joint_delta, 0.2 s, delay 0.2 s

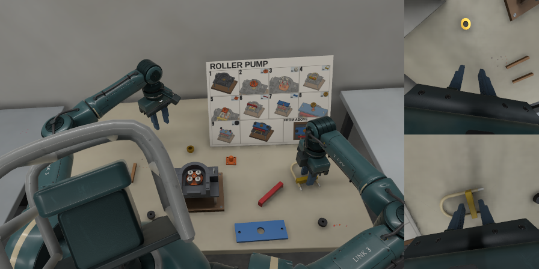R joints 89 49 -90 84 -91 89 -82, 529 -295 24, 1 0 -100, -90 -44 -1, 32. L joints 96 29 -86 63 92 -99 -85, 586 208 111, 0 0 -100, -87 49 0, 32. Torso joints 266. Base. Camera -113 -195 814, 67 25 -70, 27 -96 -7

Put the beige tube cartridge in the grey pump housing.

R499501500501499499499468 B500500500
